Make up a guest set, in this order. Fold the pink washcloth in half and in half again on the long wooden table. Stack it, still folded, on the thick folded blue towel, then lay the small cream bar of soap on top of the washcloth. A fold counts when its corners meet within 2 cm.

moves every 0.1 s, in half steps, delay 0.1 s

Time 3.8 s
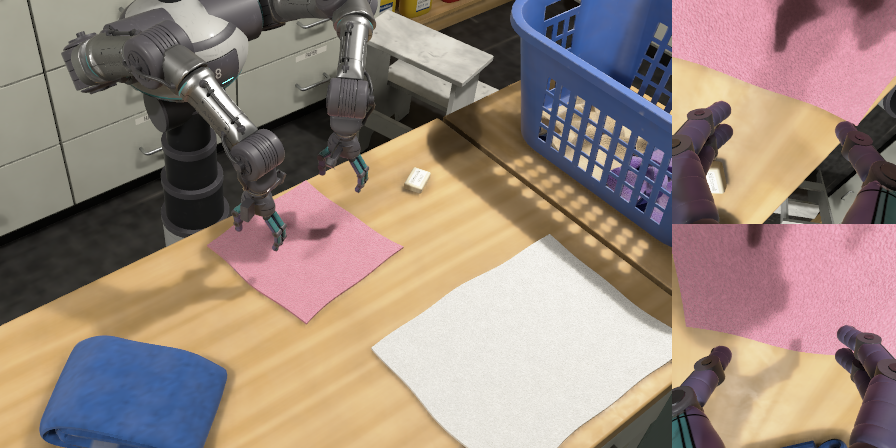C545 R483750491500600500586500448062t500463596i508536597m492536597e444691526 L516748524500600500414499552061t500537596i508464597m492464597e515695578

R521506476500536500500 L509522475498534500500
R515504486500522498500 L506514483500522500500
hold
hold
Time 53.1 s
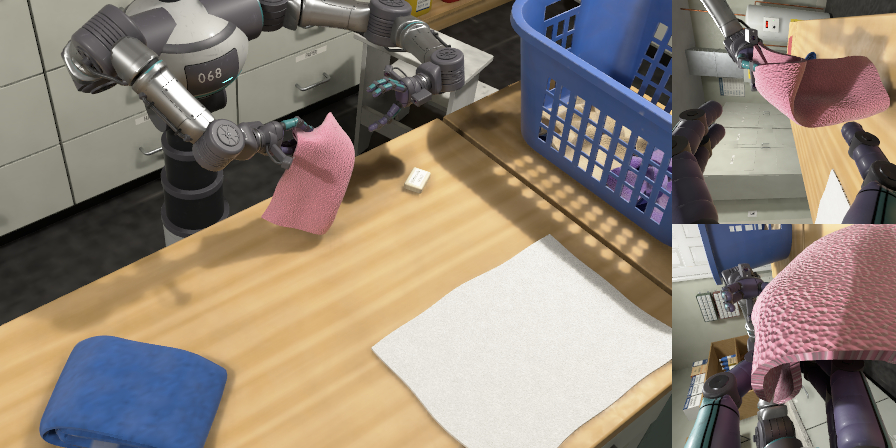C545 R500719521576531558475595481003t500492598i508507598m492505598e426679522 L529722543422509438506600506070t500541596i508460597m492460597e538725620

R503494494498508502500 L502496504522476520500t500492500i500509500m500509500
R505494493498508502500 L502496504520476522500t500490500i500510500m500506500
R505496491500508500500 L500496502518476522500i500505500m500506500
R505496493500508500500 L500498504519476524500t500498500i500501500m500501500
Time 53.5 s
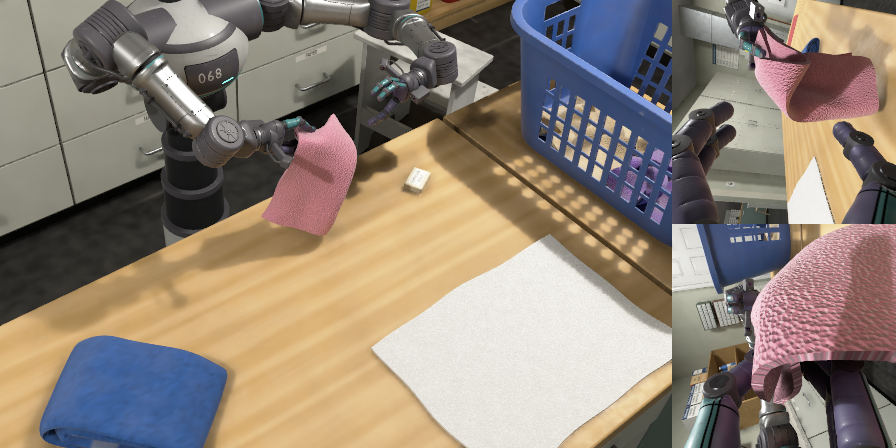C545 R501718519578533553473595482003t500492598i508507598m492505598e426678524 L530721544432508427489597521052t500532596i508469597m492468597e538724627

R503496494500510502500 L500498504517476524500t500498500i500506500m500508500
R503496494498510502500 L498496502515478527500t500505500i500502500m500502500
R505496493500508500500 L498496500513478527500t500501500m500502500
R505496493500508500500 L498498500513478527500t500499500i500501500m500501500
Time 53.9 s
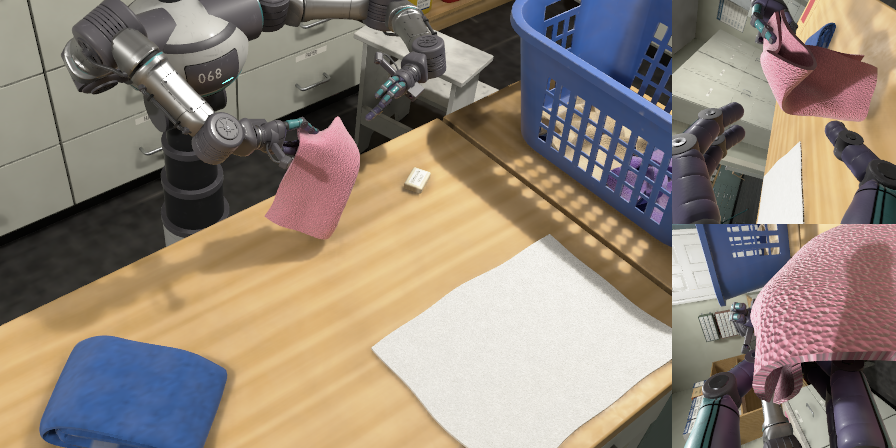C545 R502717517582533547471594483003t500492598i508507598m492505598e426677524 L530720544446505416464589528049t500533596i508472597m492472597e537723633

R506496495500508500500 L498498502511478529500t500487499i500509499m500509499
R506496495500508500500 L498496502511478529500t500499500i500499500m500499500
R505496493500508500500 L496496500511478529500t500501500i500498500
R503496492500510500500 L494496497509478529500
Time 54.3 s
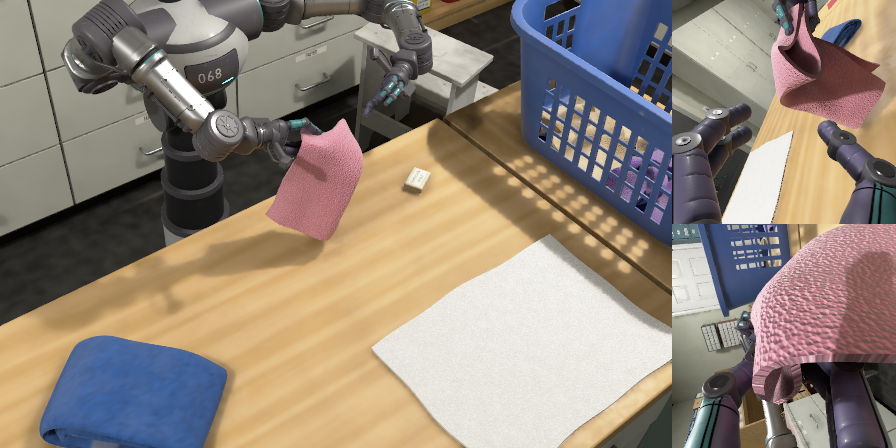C545 R503716516584533542470594485003t500492598i508507598m492505598e426677525 L530720544460503409442577528043t500528596i508474597m492474597e536722638

R503496494500510500500 L493498495509476527500t500501500i500498500m500498500
R505496493500508500500 L493496495507474527500
R505496493500508500500 L491496493507474527500
R505496493500508500500 L489498489507474527500
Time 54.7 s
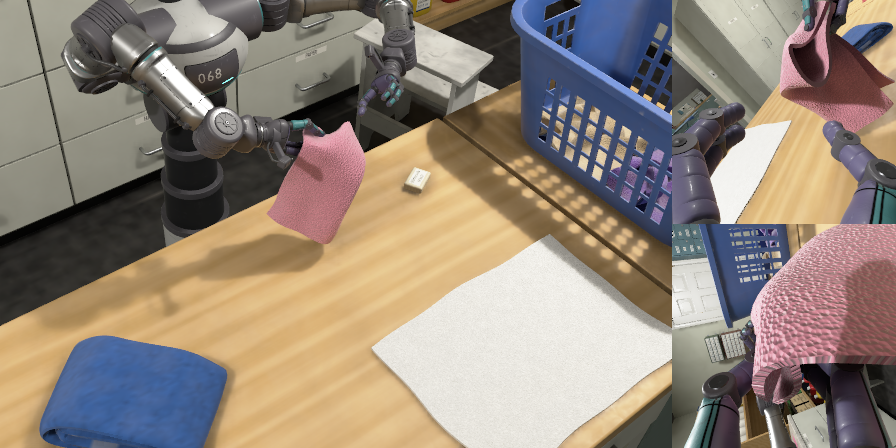C545 R505716514587533537469594487003t500492598i508507598m492505598e425676525 L528719543477502403423561519046t500529596i508472597m492472597e535720640

R505496493500508500500 L487496489505474528500
R505496493500510500500 L487496489501476528500
R505496493500510500500 L489498489499476528500
R503496494500508498500 L489502487499476530500
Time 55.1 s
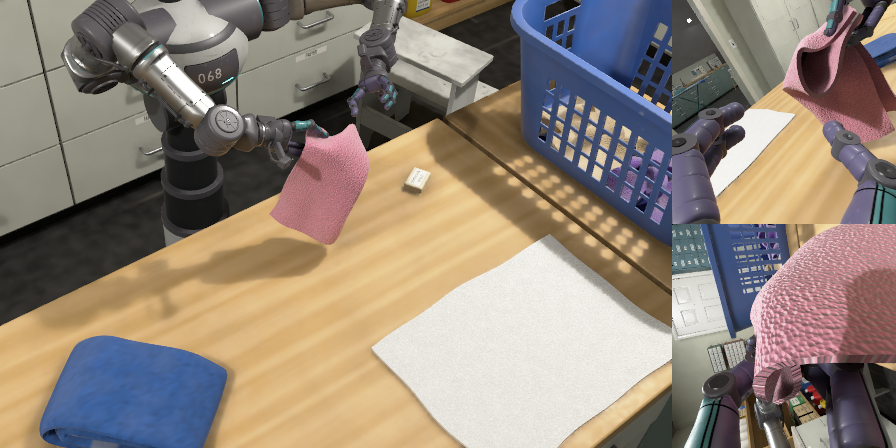C545 R506715513589533531468594489003t500492598i508507598m492505598e425676526 L526719540495500400410543505046t500529596i508472597m492472597e536716638

R503496494500508498500 L486500483499478530500
R505496493500508498500 L486500479497480532500
R505496493502508498500 L485500475494482533500
R505496493502508498500 L485500473494482533500
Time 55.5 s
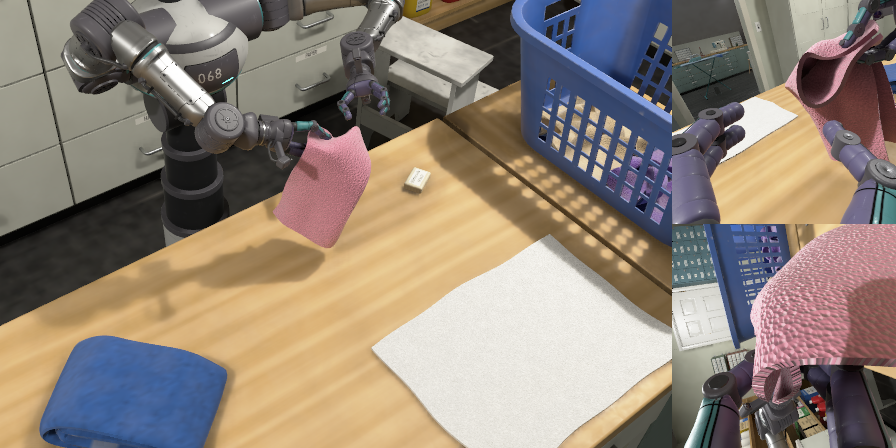C545 R507714512591532526469595491003t500492598i508507598m492505598e425676526 L524719537508499400403524492046t500529596i508472597m492472597e538715631

R505496493500508500500 L483500470493482531500
R504496496500508500500 L483500470491482529500
R502498496 L490500481494488519500
hold
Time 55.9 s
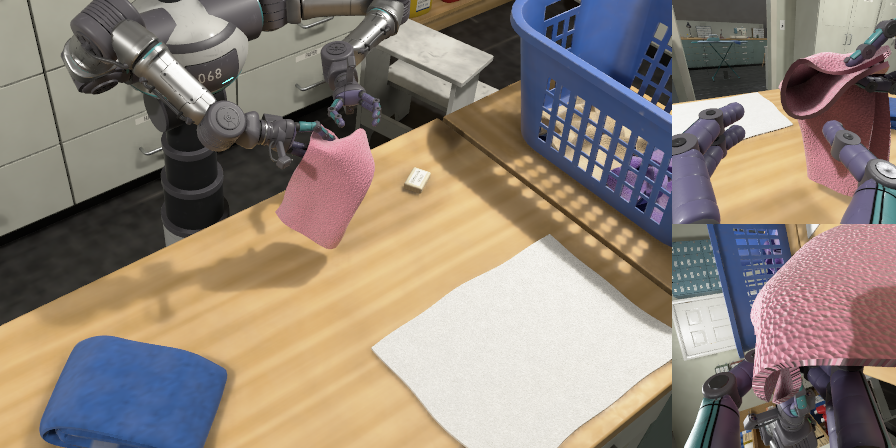C545 R508714510593531521469595493003t500492598i508507598m492505598e425675526 L521719530522496402402500478046t500529596i508472597m492472597e539716620

L500498500
R500498502
hold
hold
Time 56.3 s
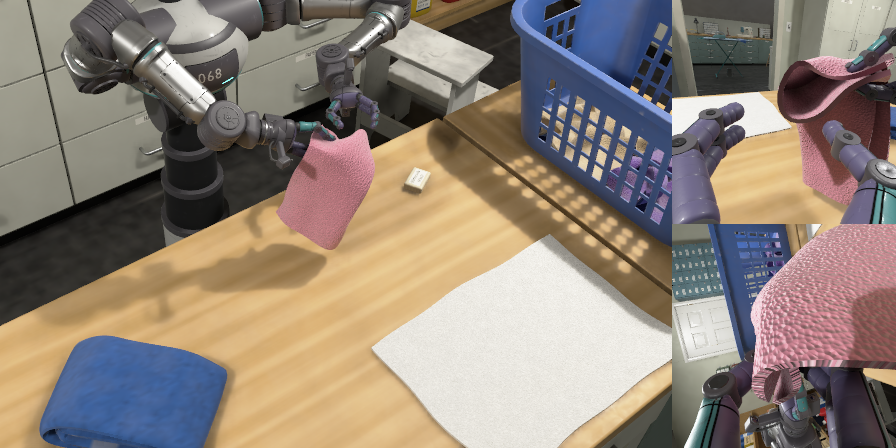C545 R508714510593531521469595493003t500492598i508507598m492505598e425675526 L521719530522496403402500478046t500529596i508472597m492472597e539716620

hold
hold
hold
hold
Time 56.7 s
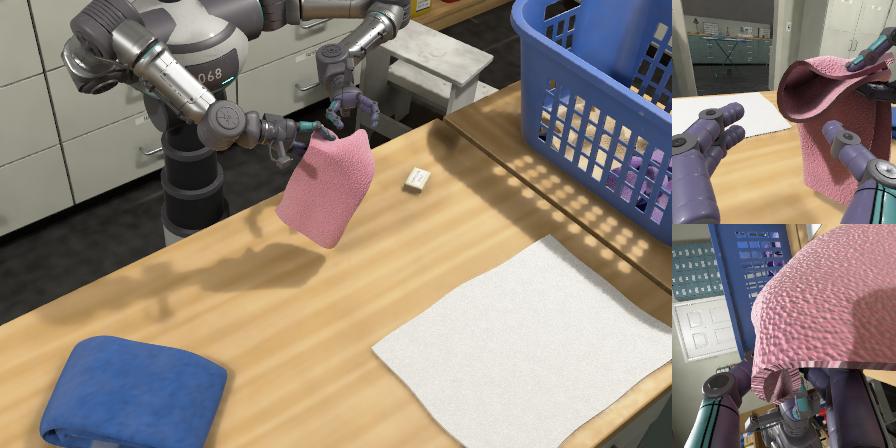C545 R508714510593531521469595493003t500492598i508507598m492505598e425675526 L521719530522496403402500478046t500529596i508472597m492472597e539716620

hold
hold
hold
hold
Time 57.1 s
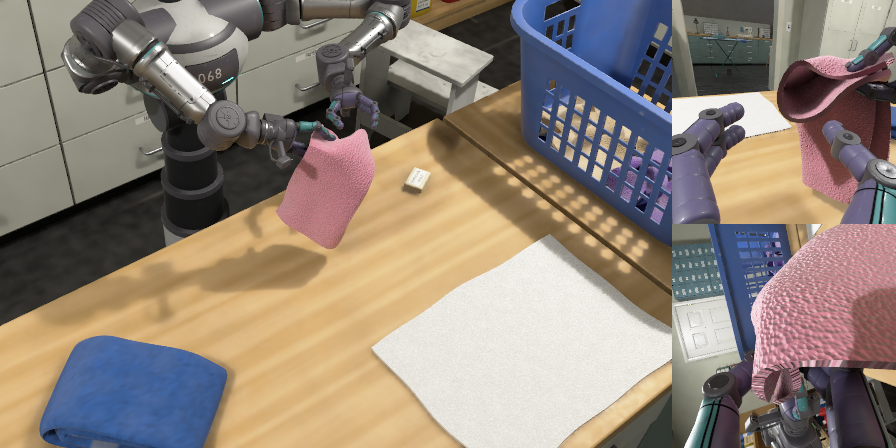C545 R508714510593531521469595493003t500492598i508507598m492505598e425675526 L521719530522496403402500478046t500529596i508472597m492472597e539716620

hold
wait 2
L500498500507504487500t500501500i500499500m500499500
L502498502511506473500t500504500i500495500m500495500
L504496504512508464500t500508500i500492500m500492500
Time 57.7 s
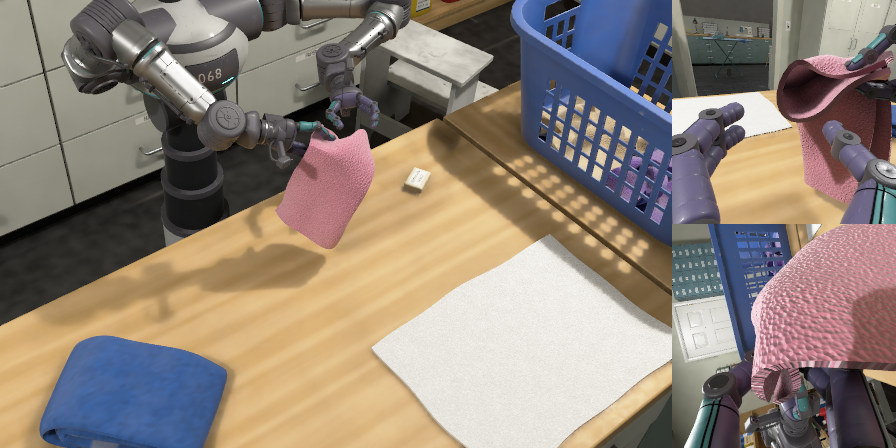C545 R508714510593531521469595493003t500492598i508507598m492505598e425675526 L521719530520498402402510480048t500530596i508471597m492471597e538714621

L504498502512508464500t500510500i500490500m500490500
L502498502512510464500t500509500i500491500m500491500
R500498500 L502496502510510465500
L502496502510510465500
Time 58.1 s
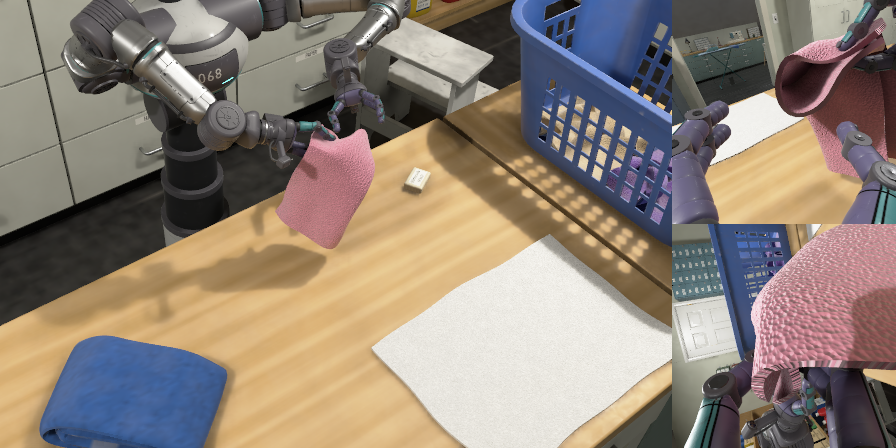C545 R508714510593531521469595493003t500492598i508507598m492505598e425675526 L521718531514502401407534488068t500540596i508461597m492461597e538711624

L504498502510512465500
L504498502508512465500
L504496500506512465500
L502498500506512465500
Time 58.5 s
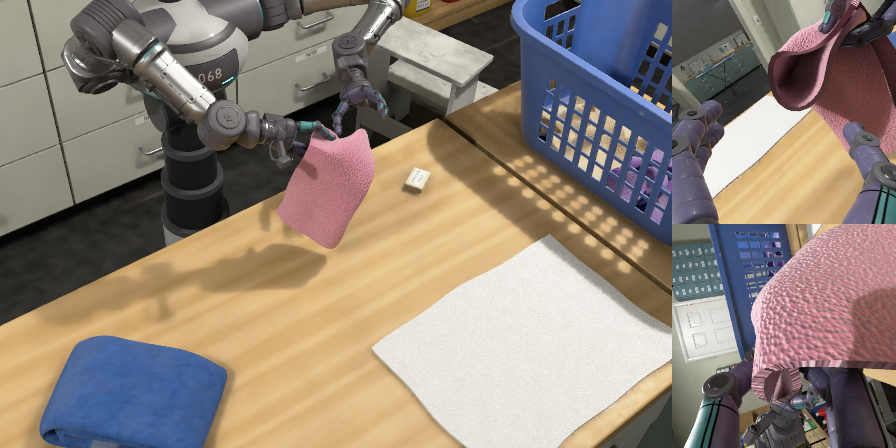C545 R508714510593531521469595493003t500492598i508507598m492505598e425675526 L522718531506507400420560499071t500542596i508459597m492459597e537707626

L502498500506512465500
L504498500504512465500
L504498500504514465500
L504498500504514465500
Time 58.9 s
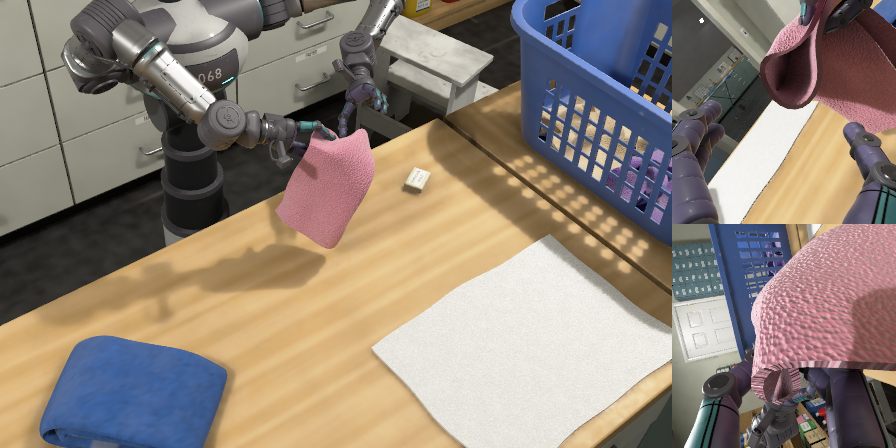C545 R508714510593531521469595493003t500492598i508507598m492505598e425675526 L523718531499510401438578509071t500542596i508459597m492459597e537705627

L504498500502514464500
L504498498500514464500
L504498498500516466500
L506498495498516466500
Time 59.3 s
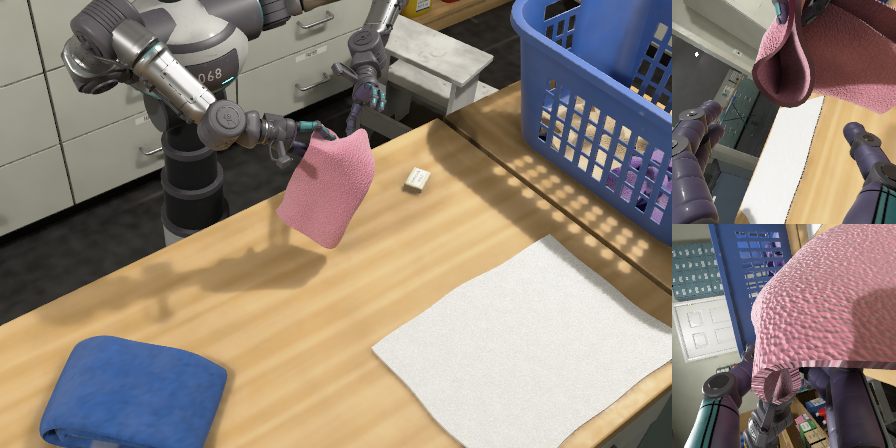C545 R508714510593531521469595493003t500492598i508507598m492505598e425675526 L524717530491512401462591515071t500542596i508459597m492459597e536703627

L506498495498516466500
L507498493496514466500
L509498491496514466500
L512500483494514466500
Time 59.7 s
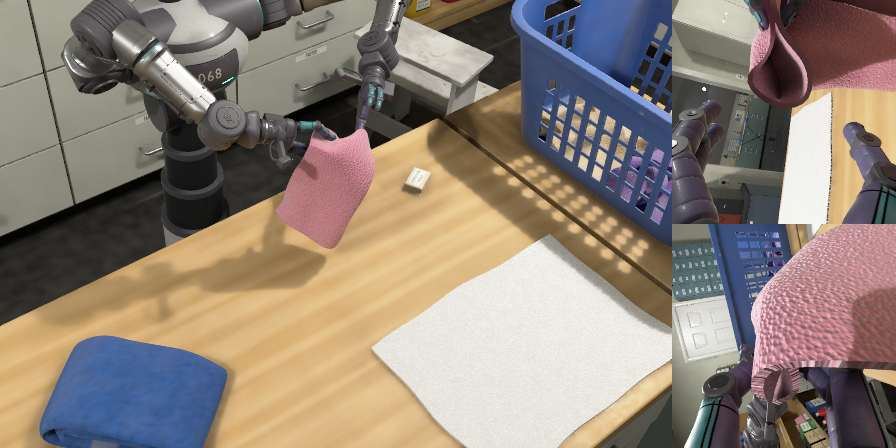C545 R508714510593531521469595493003t500492598i508507598m492505598e425675526 L525717529484513402485598516071t500542596i508459597m492459597e537704626

L513500474495514470500
L506502461496508484500
L495504450
L486504449500500500500
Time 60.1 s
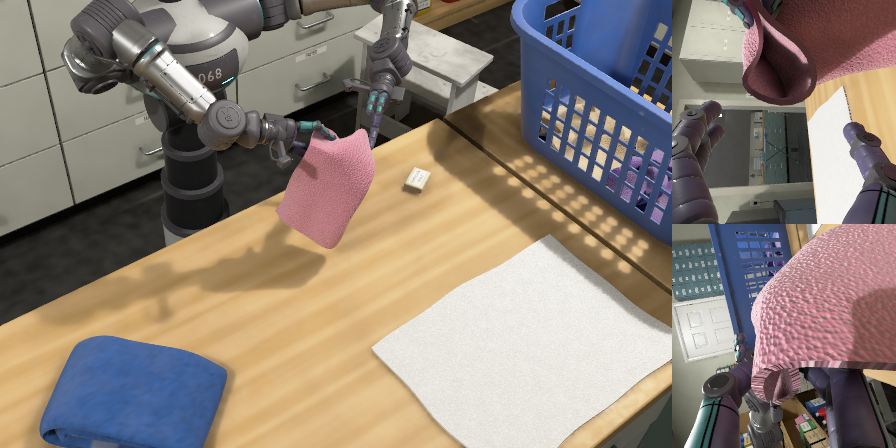C545 R508714510593531521469595493003t500492598i508507598m492505598e425675526 L526718521479514403503599513071t500542596i508459597m492459597e538708618

L487502455
L493500473
L497500490
hold
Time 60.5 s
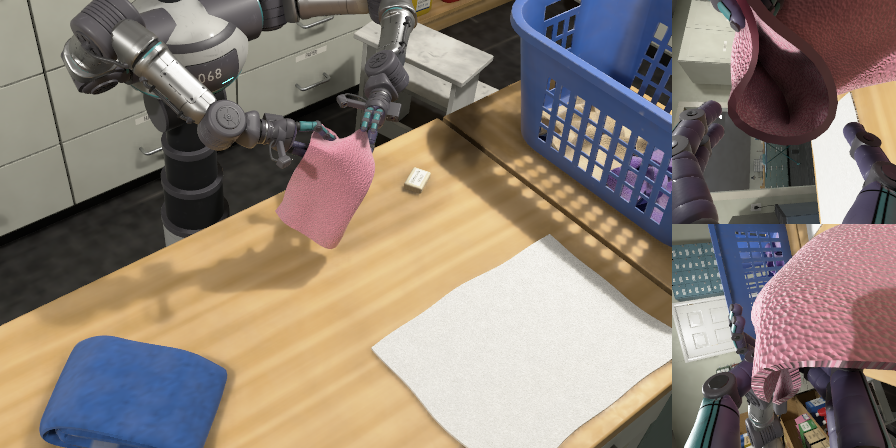C545 R508714510593531521469595493003t500492598i508507598m492505598e425675526 L525718514479514403502599514071t500542596i508459597m492459597e537707611

hold
L492500497
L483500496
L481500494
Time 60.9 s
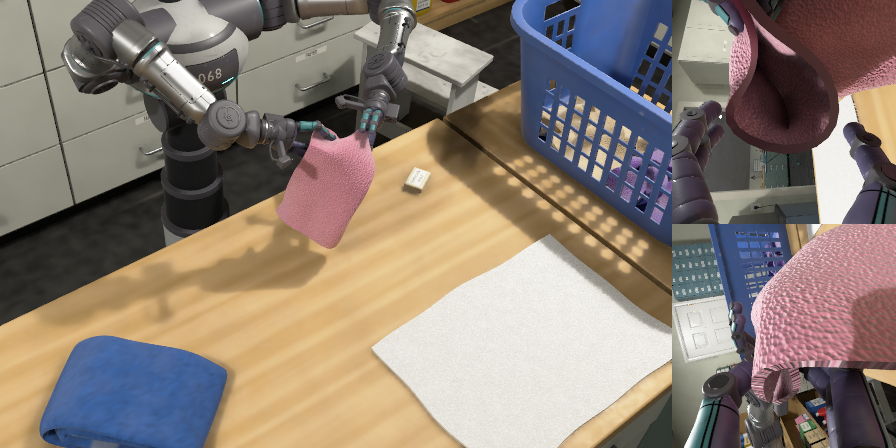C545 R508714510593531521469595493003t500492598i508507598m492505598e425675526 L523718514479514403502599514071t500542596i508459597m492459597e537706611

L483500496
L492498497
L496498498
hold
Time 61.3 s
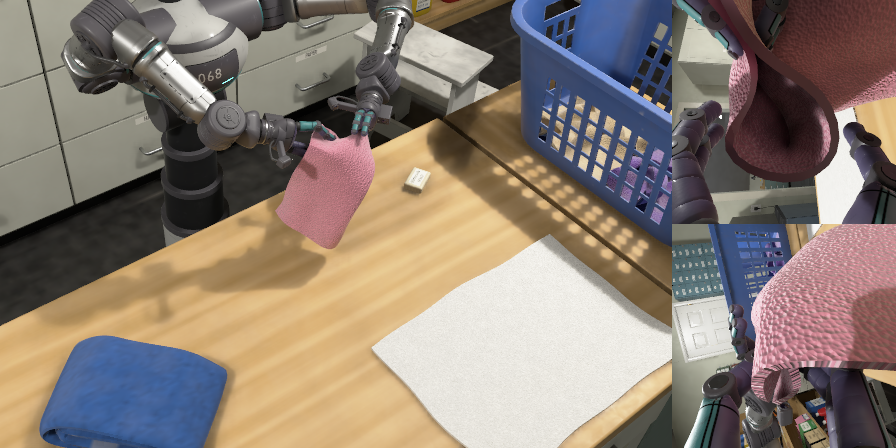C545 R508714510593531521469595493003t500492598i508507598m492505598e425675526 L521718513479514403502599514071t500542596i508459597m492459597e536705610

hold
Lt500498500i500502500m500502500
Lt500495500i500505500m500505500
Lm500505500
Li500505500m500505500
Lt500498500i500505500m500505500
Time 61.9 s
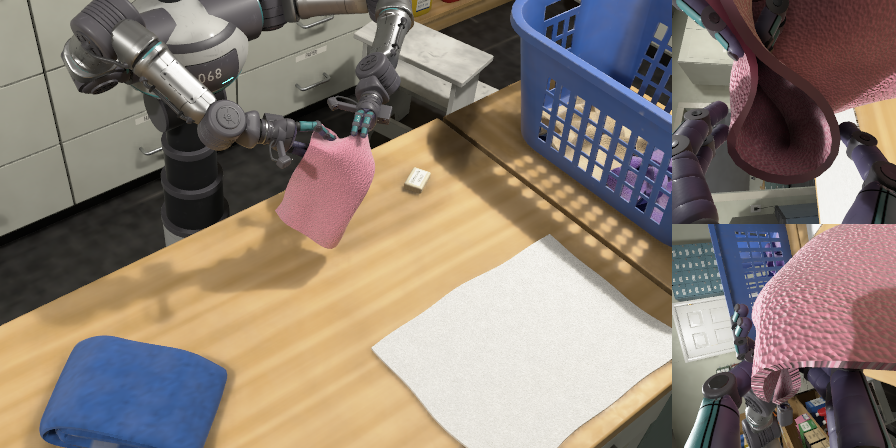C545 R508714510593531521469595493003t500492598i508507598m492505598e425675526 L521718513479514403502599514061t500537596i508465597m492465597e536705610

Lt500498500i500505500m500505500
Lt500498500i500505500m500505500
Lt500497500i500505500m500505500
Lt500496500i500505500m500505500
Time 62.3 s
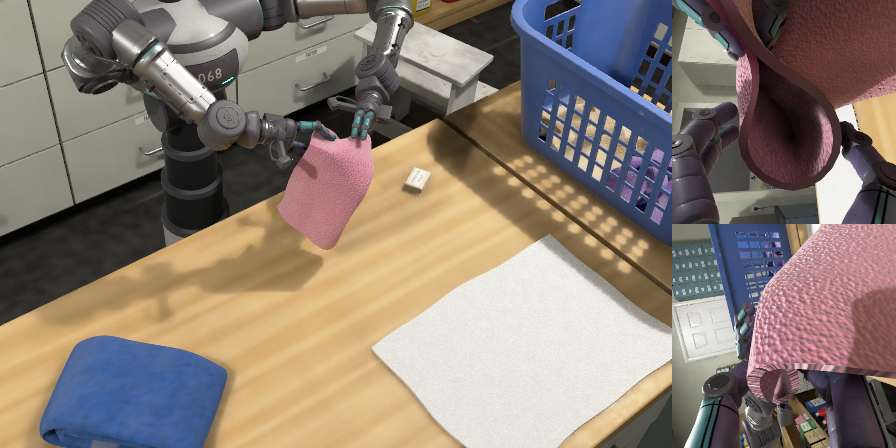C545 R508714510593531521469595493003t500492598i508507598m492505598e425675526 L521718513479514403502599514053t500534596i508470597m492471597e536705610

Lt500496500i500505500m500505500
Lt500496500i500505500m500505500
Lt500496500i500505500m500505500
Li500505500m500505500
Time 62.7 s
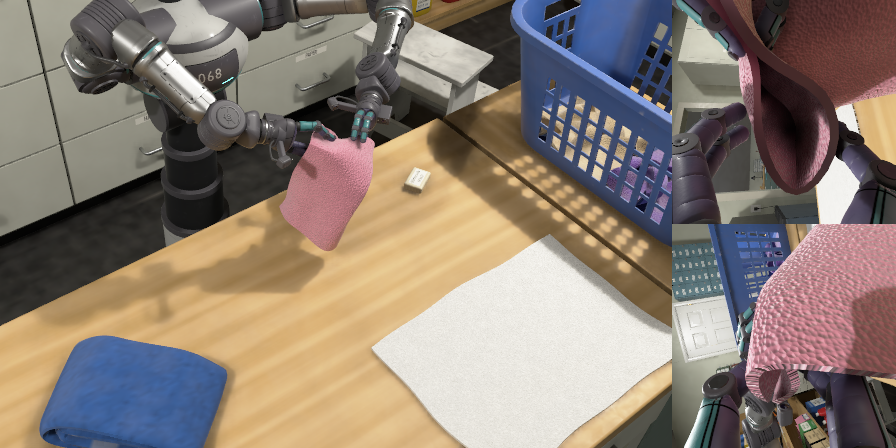C545 R508714510593531521469595493003t500492598i508507598m492505598e425675526 L521718513479514403502599514044t500530596i508474597m492476597e536705610

Lt500496500i500505500m500505500
Lt500496500i500505500m500505500
Lt500495500i500505500m500505500
Lt500495500i500505500m500505500
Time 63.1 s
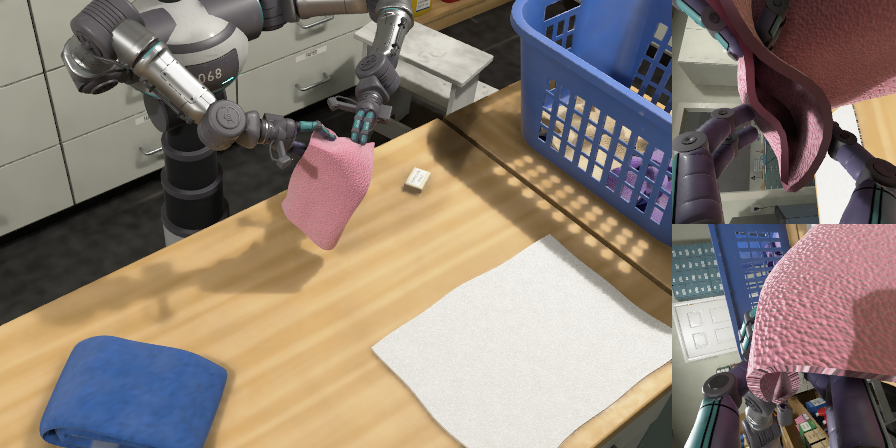C545 R508714510593531521469595493003t500492598i508507598m492505598e425675526 L521718513479514403502599514034t500526596i508480597m492481597e536705610

Lt500495500i500505500m500505500
Lt500495500i500505500m500505500
Lt500495500i500505500m500505500
Lt500494500i500505500m500505500
